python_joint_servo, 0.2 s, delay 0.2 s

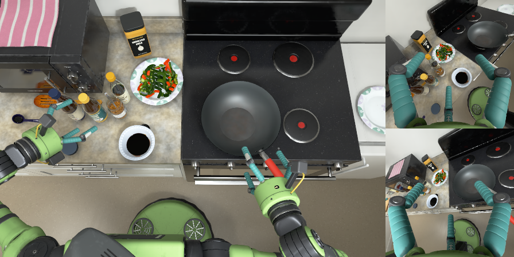R joints -22 75 94 143 -72 91 29, 320 -314 454, 84 21 -50, 27 -96 5, 102. L joints 58 58 -14 139 83 -82 -133, 434 155 412, 68 -54 -50, -48 -84 26, 102. Torso joints 841. Camera 185 -160 1121, 30 1 -95, 1 -100 -1
right.servo_j([-0.390, 1.317, 1.639, 2.498, -1.264, 1.589, 0.513])
right.gripper.move(0.102)
left.servo_j([1.012, 1.019, -0.236, 2.422, 1.457, -1.438, -2.324])
left.gripper.move(0.102)
torso.move(0.841)

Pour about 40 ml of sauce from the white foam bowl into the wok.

right.servo_j([-0.382, 1.340, 1.644, 2.479, -1.256, 1.599, 0.520])
left.servo_j([1.048, 1.013, -0.246, 2.408, 1.470, -1.454, -2.320])
torso.move(0.881)
